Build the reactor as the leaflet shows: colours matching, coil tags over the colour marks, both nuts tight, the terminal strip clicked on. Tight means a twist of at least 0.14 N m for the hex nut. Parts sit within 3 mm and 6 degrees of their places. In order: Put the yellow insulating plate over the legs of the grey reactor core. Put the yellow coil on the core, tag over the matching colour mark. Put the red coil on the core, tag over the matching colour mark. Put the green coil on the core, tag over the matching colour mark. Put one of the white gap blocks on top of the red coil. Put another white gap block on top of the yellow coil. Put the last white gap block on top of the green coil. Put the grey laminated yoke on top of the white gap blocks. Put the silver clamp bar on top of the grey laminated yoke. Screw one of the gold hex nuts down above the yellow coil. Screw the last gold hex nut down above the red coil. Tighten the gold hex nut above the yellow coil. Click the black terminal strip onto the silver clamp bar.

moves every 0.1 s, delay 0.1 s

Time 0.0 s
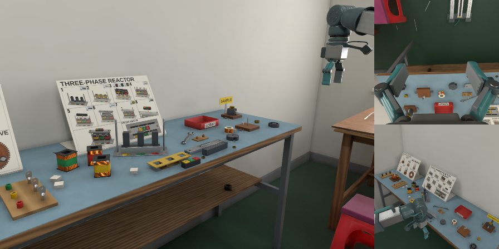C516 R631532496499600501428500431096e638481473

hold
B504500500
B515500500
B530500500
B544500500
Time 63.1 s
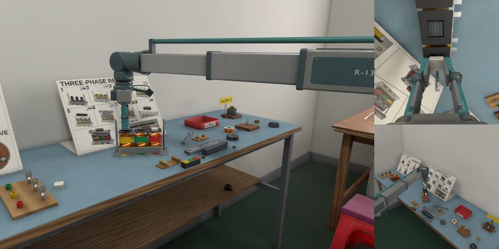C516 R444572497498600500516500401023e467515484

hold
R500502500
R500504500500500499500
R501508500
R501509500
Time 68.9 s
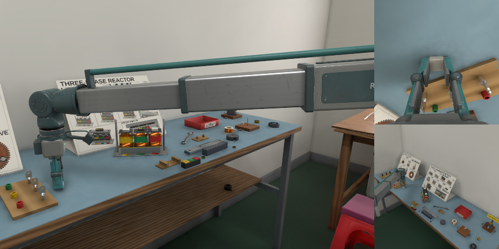C516 R411596426499600499535500406023e436537422

hold
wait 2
R500491500
R501481500
R501469500
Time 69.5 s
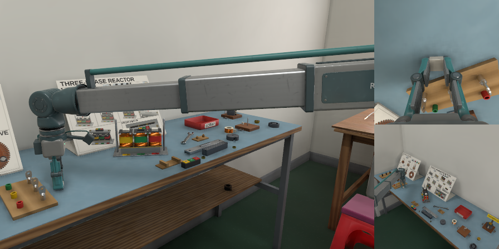C516 R411595426499600499535500406023e436534422

R501465500
R500472500
hold
hold
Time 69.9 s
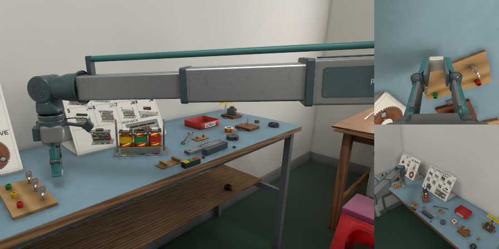C516 R412585426499600499535500406023e436526422

hold
hold
R505487507
R511475515500501500500
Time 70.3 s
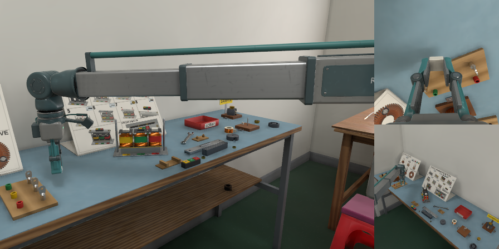C516 R411584426499600499535500406023e436525422

R521467530500502500500
R529467543500503500500
R534472553500504500500
R536476555500505500500
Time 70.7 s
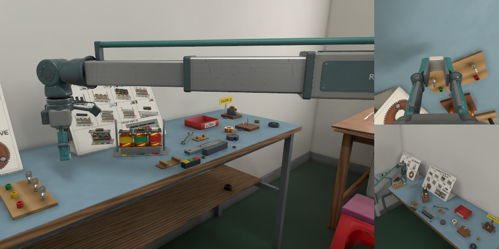C516 R418574436499600499532500405023e444516432

R537482556501505500500
R537488556501505500500
R538491558500505500500
R538492559500506500500
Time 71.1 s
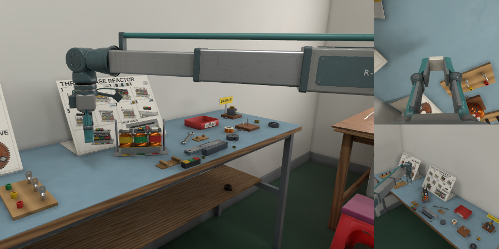C516 R430569454499600500527500404023e455512448

R540493561500506500500
R540495562500506500500
R540499562500505500500
R539502560500505500500
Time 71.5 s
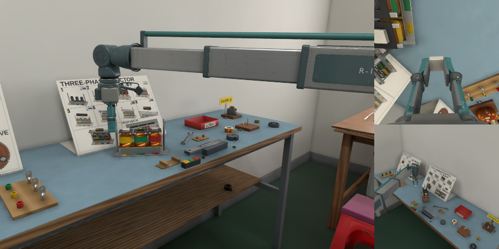C516 R443566474499600499521500402023e468510466

R536506556501504500500
R533510550501503500500
R525514540
R518516528
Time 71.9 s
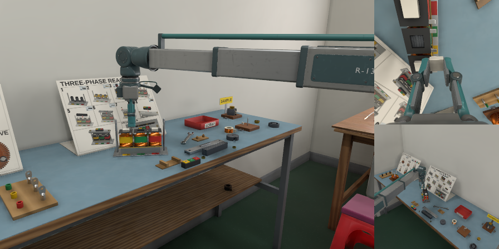C516 R455569492498600500516500401023e478513481

R509512516500501499500
hold
hold
R501501500
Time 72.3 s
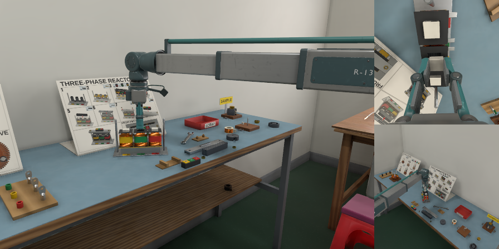C516 R458572498499600500516500401023e479515484

hold
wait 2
R500502502
R500504504500500501500
R500507504
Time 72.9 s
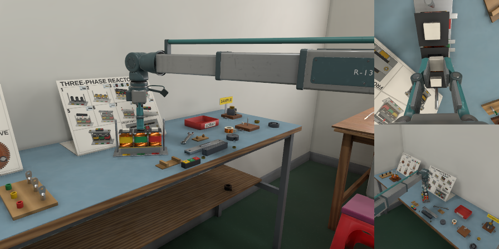C516 R458573498499600500515500401023e479516485

R500509503
R500507501
R500504501
hold
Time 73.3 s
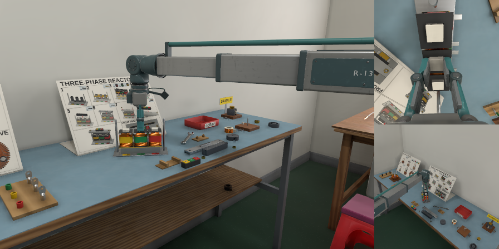C516 R458575499498600500515500401023e480518485

hold
R500502501500500500515
hold
hold
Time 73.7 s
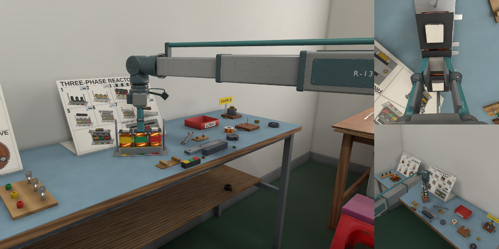C516 R458575499499600500515500401027e480518486

hold
hold
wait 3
R501486499500500500497
R505471499500498500500
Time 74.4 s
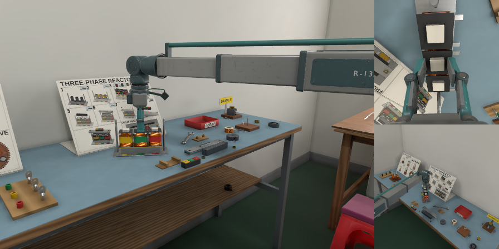C516 R458575499498600500515500401038e480517486

R518457500500495500500
R533453502500492500500
R549463504500489500500
R561476505500487500500
